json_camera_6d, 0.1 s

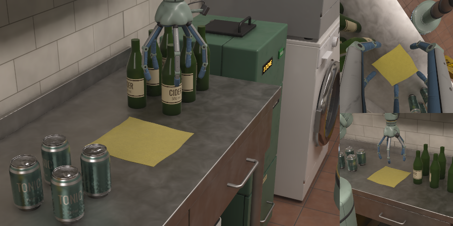R 11 -109 1516, 1 91 41, -51 35 -79, 136, tips 0 -78 192, 69 -22 192, 42 58 192, -42 58 192, -69 -22 192. Camera 711, 0 -91 -41
{"arm": {"position": [0.011, -0.109, 1.516], "rotation": [0.863, 0.202, -0.463, -0.505, 0.355, -0.787], "gripper": 0.136, "thumb": [0.000, -0.078, 0.192], "index": [0.069, -0.022, 0.192], "middle": [0.042, 0.058, 0.192], "ring": [-0.042, 0.058, 0.192], "little": [-0.069, -0.022, 0.192]}}

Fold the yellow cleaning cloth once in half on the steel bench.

{"arm": {"position": [0.026, -0.086, 1.527], "rotation": [0.845, 0.220, -0.488, -0.535, 0.353, -0.768], "gripper": 0.118, "thumb": [0.000, -0.069, 0.192], "index": [0.058, -0.019, 0.192], "middle": [0.035, 0.049, 0.192], "ring": [-0.035, 0.049, 0.192], "little": [-0.058, -0.019, 0.192]}}
